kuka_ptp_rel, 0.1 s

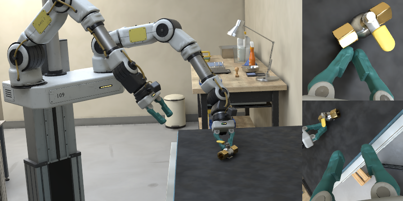R joints -22 39 -2 106 -86 -14 105, 530 47 161, 45 41 -79, 22 -91 -35, 26. L joints 23 72 8 73 -121 -27 -111, 607 253 22, 47 -36 -80, -61 -80 0, 0. Torso joints 918. Camera 1706 -1007 541, -75 63 -20, 66 75 -6

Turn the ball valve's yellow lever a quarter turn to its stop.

L: PTP_REL {A1 -0.93, A2 1.74, A3 -1.55, A4 -4.06, A5 -1.76, A6 -3.02, A7 1.34}
L: GRIP(0.3)
